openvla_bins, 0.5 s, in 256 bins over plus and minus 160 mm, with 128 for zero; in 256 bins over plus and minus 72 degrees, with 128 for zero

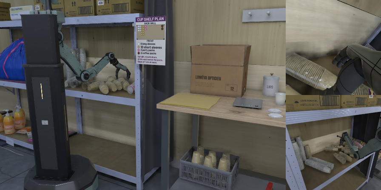R -204 -179 2516, -5 88 47, 98 -6 21, 83, tips 19 5 149, 27 107 150, 5 107 150, -16 108 145. Base. Camera 1326, -1 -97 -23

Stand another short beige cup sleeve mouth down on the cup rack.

128 161 142 128 129 128 184 128 128 128 128 128 128 128 128 128 128 128 128 128 128 128
